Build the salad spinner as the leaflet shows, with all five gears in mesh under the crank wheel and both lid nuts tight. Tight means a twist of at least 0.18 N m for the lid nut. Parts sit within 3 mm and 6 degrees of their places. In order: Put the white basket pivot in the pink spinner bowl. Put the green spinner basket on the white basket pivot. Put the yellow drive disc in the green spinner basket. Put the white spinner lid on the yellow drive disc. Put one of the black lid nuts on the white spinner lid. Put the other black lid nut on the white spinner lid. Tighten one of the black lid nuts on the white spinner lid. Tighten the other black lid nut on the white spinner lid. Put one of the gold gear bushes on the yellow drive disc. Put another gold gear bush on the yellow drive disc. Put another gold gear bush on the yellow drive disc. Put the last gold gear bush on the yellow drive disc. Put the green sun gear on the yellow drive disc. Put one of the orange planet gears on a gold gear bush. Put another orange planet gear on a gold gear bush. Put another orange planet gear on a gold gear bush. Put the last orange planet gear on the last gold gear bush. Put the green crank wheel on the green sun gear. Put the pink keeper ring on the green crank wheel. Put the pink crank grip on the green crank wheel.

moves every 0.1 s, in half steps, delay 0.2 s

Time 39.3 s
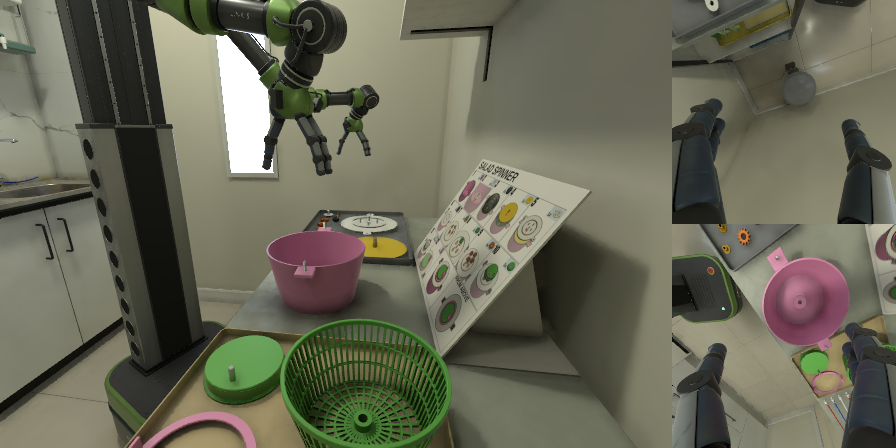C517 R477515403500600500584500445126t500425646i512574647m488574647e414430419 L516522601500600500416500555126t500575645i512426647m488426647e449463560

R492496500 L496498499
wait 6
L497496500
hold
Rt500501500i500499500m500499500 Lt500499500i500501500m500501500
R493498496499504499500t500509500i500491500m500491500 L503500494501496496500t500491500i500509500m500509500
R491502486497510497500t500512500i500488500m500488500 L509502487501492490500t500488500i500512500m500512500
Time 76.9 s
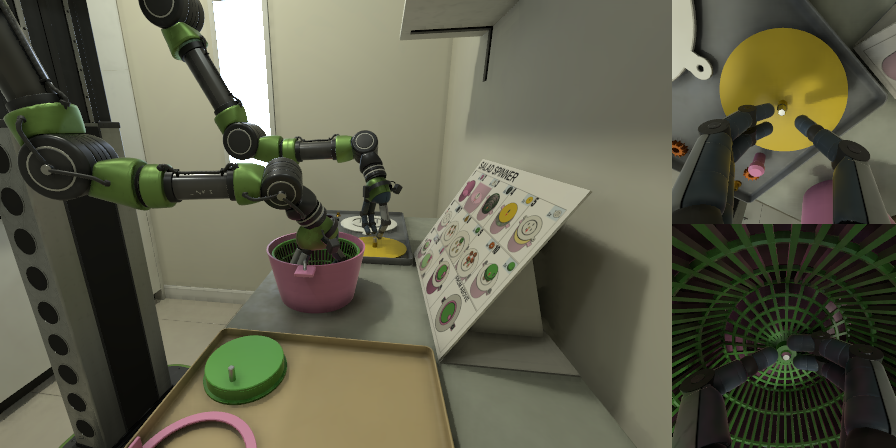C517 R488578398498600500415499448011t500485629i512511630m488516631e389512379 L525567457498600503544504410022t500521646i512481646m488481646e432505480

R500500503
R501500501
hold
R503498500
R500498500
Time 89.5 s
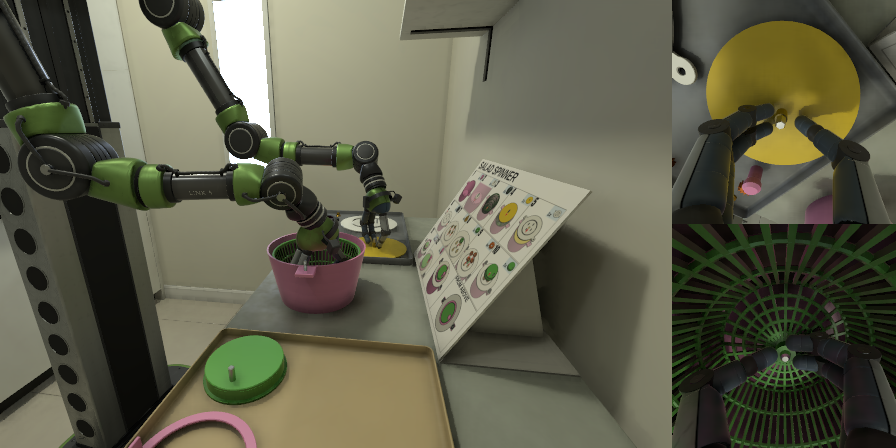C517 R489578397498600500415499448011t500485629i512510630m488515631e389512379 L525575457498600503544504410022t500521646i512481646m488481646e433505480

hold
hold
R499498499
hold
L497502500t500501500
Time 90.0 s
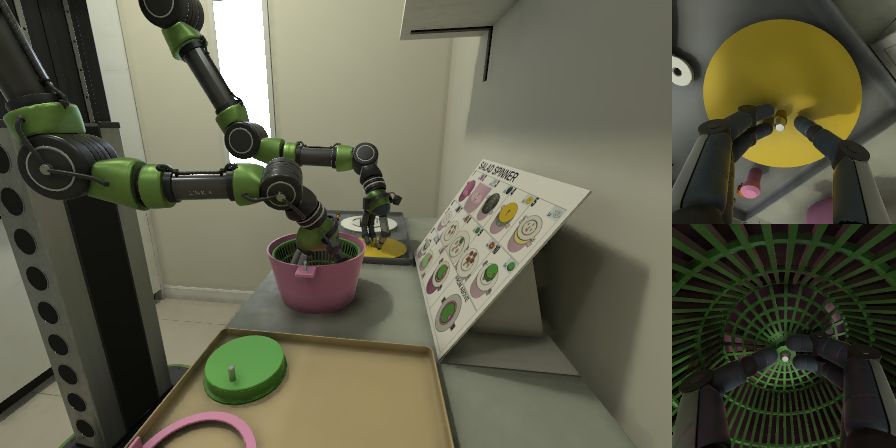C517 R489578397499600500415499448011t500485629i512510630m488515631e389512379 L525575457499600503544503410022t500520646i512481646m488481646e433505480

hold
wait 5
R499500499t500502499i500500499m500497498 Lt500496500i500505500m500504500
R497502497500498500500t500499500i500501500m500501500
Rt500498500i500502500m500502500 Lt500496500m500504500
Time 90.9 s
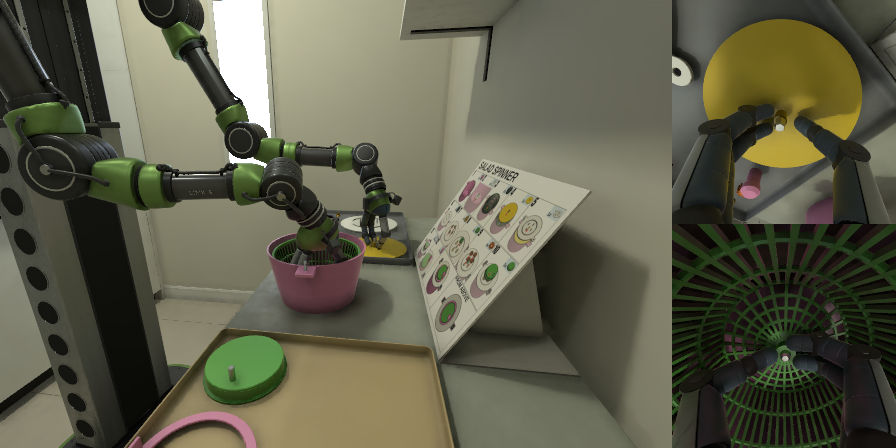C517 R489577397498600500415499448011t500485629i512510630m488515631e389512379 L525575457499600503544503410022t500520645i512481646m488481646e433505480

R497498497500500500500t500497500i500503500m500503500 Lt500496500i500505500m500504500
R497480497t500496500i500504500m500504500 Lt500496500i500505500m500504500
R499458499t500494500i500509500m500505500 Lt500496500i500501500m500504500
R500430500t500496500m500503500 Lt500496500m500504500
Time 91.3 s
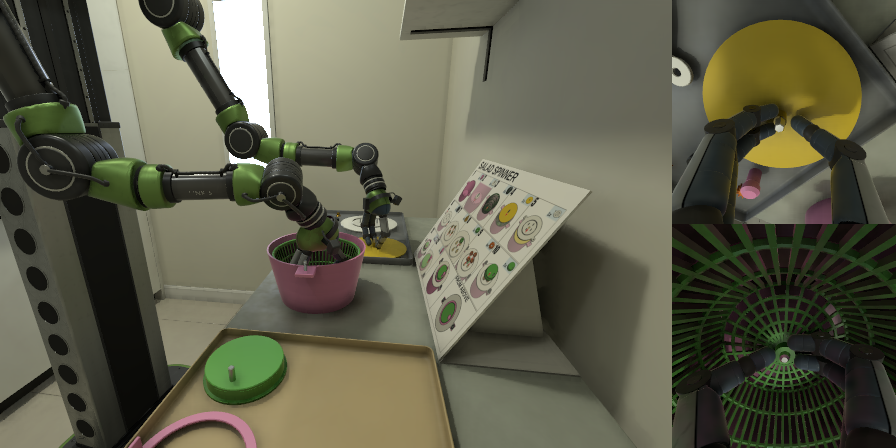C517 R489577396498600500415499447016t500482629i512512630m488518631e389512379 L526576457499600503544503410012t500515645i512486647m488486646e433505480

R497408500 Lt500496500i500499499m500504500
R497388500 Lt500496500m500504500
R497376497 Lt500496500m500505500
R495376482499498501500 Lt500501500m500505500
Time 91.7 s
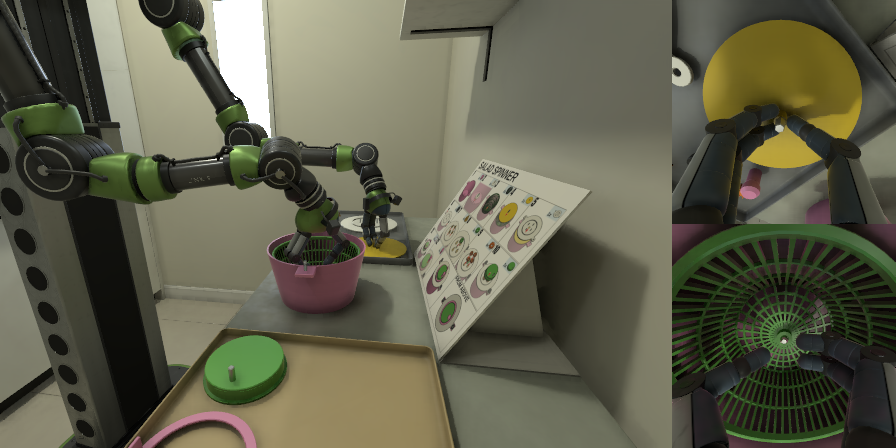C517 R489566396499600500415499448026t500478629i512520630m488521631e388512379 L526576457499600503544503410006t500511645i512486647m488490646e433505480

R490386458499494501500 L497498500t500501500m500503500
R482416424500488500500 L497480500t500497499i500504499m500502499
R475446396500484500500 L497456497t500492497i500506498m500505497
R470470378500482500500 L494422492
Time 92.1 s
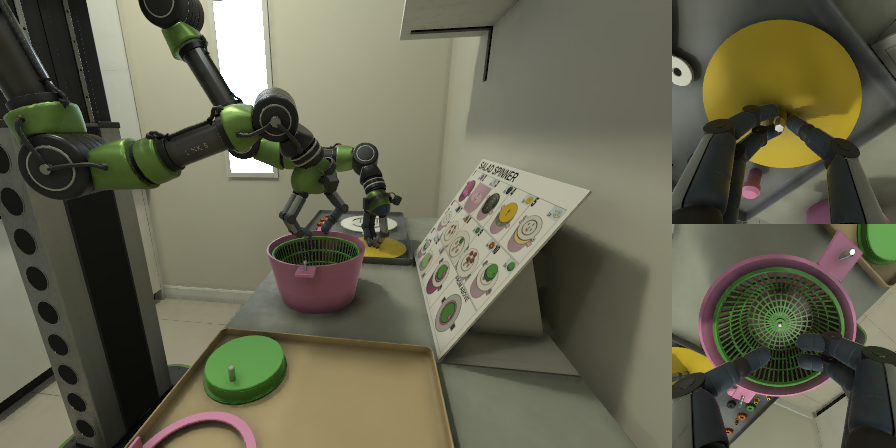C517 R488546392499600500416499446026t500478629i512521630m488521631e390512379 L525575457498600503544503410005t500511645i512485646m488492647e433505480

R467478370500482500500 L488396484500502500500i500506498
R467482367500482500500 L477380468500504500500t500493497i500508497
R467484367500480500500 L468376452501506501500i500509497m500503499
R468484368500480500500 L457382434501508501500t500492497i500510497m500504499
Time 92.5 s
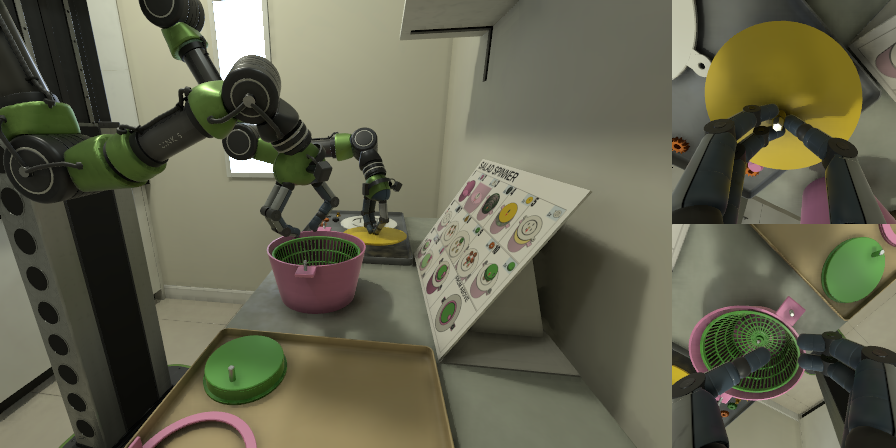C517 R483541373499600500422499438026t500478629i512521630m488521631e389512374 L525563456499600503544503410001t500508645i512486646m488495645e432506480

R470484370500480500500 L448398420501510501500
R470484370499482501500 L437428402501512501500t500492496m500503499
R470484370499482501500 L428458389501514501500t500491496i500511496
R470484375499482499500 L424482382503516503500
